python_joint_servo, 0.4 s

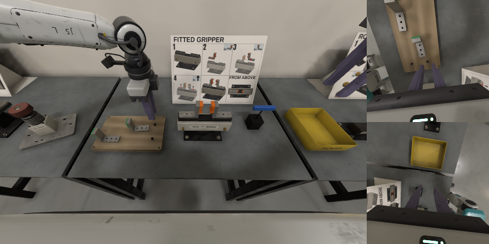R joints 146 63 -129 90 -67 102 -68, 427 -422 1098, 0 0 -100, -100 1 0, 40. L joints 115 27 -116 97 -69 75 -29, 464 120 946, 0 0 -100, 100 -2 0, 25. Torso joints 339. Base. Head 0 52. Camera 145 0 1301, 62 0 -79, 0 -100 0
right.servo_j([2.542, 1.101, -2.251, 1.570, -1.177, 1.786, -1.193])
right.gripper.move(0.040)
left.servo_j([2.014, 0.478, -2.026, 1.695, -1.198, 1.302, -0.513])
left.gripper.move(0.025)
torso.move(0.339)
base.move(0.000, 0.000, 0.000)
head.move(-0.001, 0.908)

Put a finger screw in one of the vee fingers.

right.servo_j([2.544, 1.098, -2.250, 1.566, -1.176, 1.789, -1.193])
left.servo_j([1.969, 0.473, -2.082, 1.713, -1.245, 1.220, -0.498])
left.gripper.move(0.028)
torso.move(0.338)
head.move(-0.002, 0.906)
